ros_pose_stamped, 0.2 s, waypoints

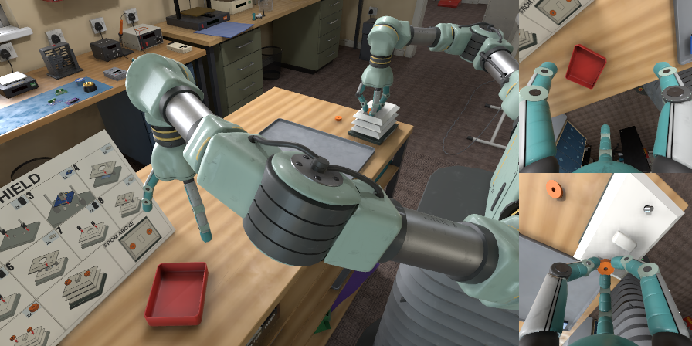R 456 -391 107, 0 0 -100, -100 9 0, 19, tips 0 -18 146, 16 9 146, -15 8 146. L 579 328 220, 0 0 -100, 0 -100 0, 142, tips 0 82 147, 71 -41 147, -71 -41 147. Base. Camera 207 631 655, 45 -64 -62, -84 -54 -5
right_pose: {position: {x: 0.4564, y: -0.3911, z: 0.1071}, orientation: {x: -0.675, y: 0.738, z: 0.001, w: 0.000}}
right_gripper: {position: 0.0193}
right_thumb: {thumb_x: 0.0000, thumb_y: -0.0175, thumb_z: 0.1464}
right_index: {index_x: 0.0157, index_y: 0.0088, index_z: 0.1464}
right_middle: {middle_x: -0.0153, middle_y: 0.0082, middle_z: 0.1463}
left_pose: {position: {x: 0.5790, y: 0.3278, z: 0.2203}, orientation: {x: -1.000, y: 0.000, z: 0.001, w: 0.001}}
left_gripper: {position: 0.1421}
left_thumb: {thumb_x: 0.0000, thumb_y: 0.0820, thumb_z: 0.1466}
left_index: {index_x: 0.0711, index_y: -0.0410, index_z: 0.1465}
left_middle: {middle_x: -0.0711, middle_y: -0.0410, middle_z: 0.1465}
base: {forward: 0.0000, left: 0.0000, turn_left: 0.000}

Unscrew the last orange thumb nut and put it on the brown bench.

right_pose: {position: {x: 0.4559, y: -0.3901, z: 0.1077}, orientation: {x: -0.874, y: 0.486, z: 0.002, w: 0.000}}
right_gripper: {position: 0.0047}
right_thumb: {thumb_x: 0.0000, thumb_y: -0.0066, thumb_z: 0.1414}
right_index: {index_x: 0.0031, index_y: -0.0005, index_z: 0.1392}
right_middle: {middle_x: -0.0013, middle_y: 0.0020, middle_z: 0.1394}
left_pose: {position: {x: 0.5788, y: 0.3280, z: 0.2204}, orientation: {x: -1.000, y: 0.000, z: 0.001, w: 0.001}}
base: {forward: 0.0002, left: -0.0002, turn_left: 0.000}
